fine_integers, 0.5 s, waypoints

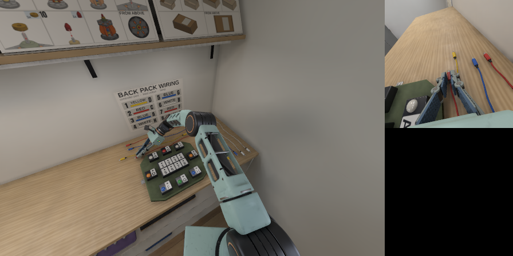R 478 487 27, -45 67 -59, 83 56 0, 11. Head 2 42. Camera 4 138 683, 74 3 -67, 4 -100 0
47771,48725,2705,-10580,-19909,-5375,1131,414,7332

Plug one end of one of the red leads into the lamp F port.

47236,49599,5606,-10711,-19956,-5533,0,409,7307
